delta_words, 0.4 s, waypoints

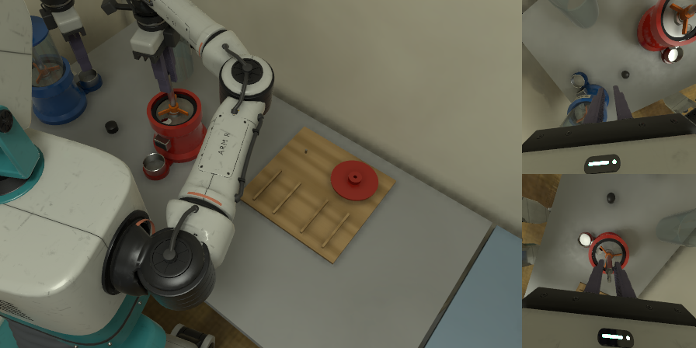R -213 778 777, 1 100 1, 30 -1 95, 25. L -435 809 876, 0 100 0, 50 0 -87, 22. Base. Camera 996, 0 83 56, 100 0 0

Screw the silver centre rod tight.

R left 1 up 1 ccw 51 B500500500
